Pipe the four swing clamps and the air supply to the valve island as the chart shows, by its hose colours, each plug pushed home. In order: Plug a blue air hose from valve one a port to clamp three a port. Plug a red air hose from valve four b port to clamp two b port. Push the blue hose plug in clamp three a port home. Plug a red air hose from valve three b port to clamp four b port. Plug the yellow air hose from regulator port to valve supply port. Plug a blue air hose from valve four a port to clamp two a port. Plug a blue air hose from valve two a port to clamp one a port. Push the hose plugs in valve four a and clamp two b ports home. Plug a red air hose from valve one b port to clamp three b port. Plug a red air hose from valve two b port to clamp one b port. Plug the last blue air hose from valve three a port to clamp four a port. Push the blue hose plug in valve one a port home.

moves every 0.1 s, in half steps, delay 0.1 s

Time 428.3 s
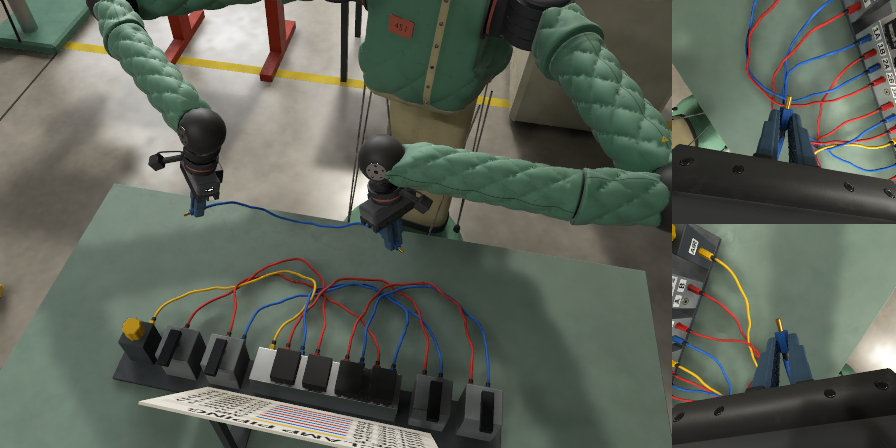C553 R431734438478597487450500587012e378675553 L535734416516597480420501440012e649674402

R513510390500458500500 L427506408498542501500
R512534397498460501500e518510443 L434534414499540503500e452516491
R511554405498460501500e531532424 L441554419499540503500
R508574421498460501500e529544434 L453576431499540503500e466552498
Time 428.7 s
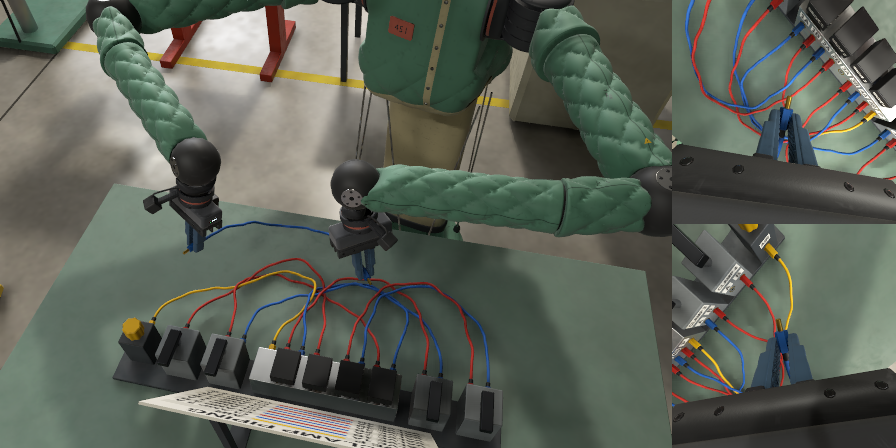C553 R434736415483597482427500568012e383675537 L519735397510597476406501466012e640673401

R508592432500458500500 L461592439498542501500e469570499
R503596446498458501500 L469602448498542501500
R504594452498460501500 L475598454499540503500
R504588461498462501500 L481592463501540502500
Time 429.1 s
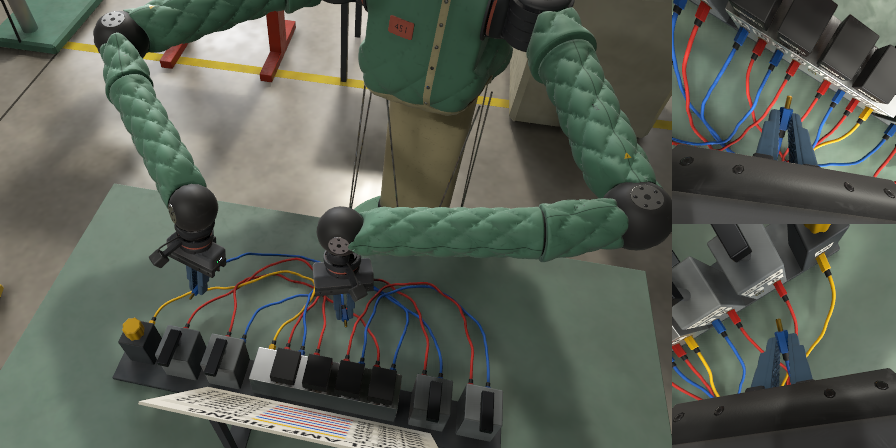C553 R435753400489597478410500544012e388683527 L510753384503597474400501494012e635683400

R503572468500466500500 L486578469501536502500
R501558478500476500500 L488560479498524501500
R501538484500488500500 L493542485498512501500
R503522492 L497522493
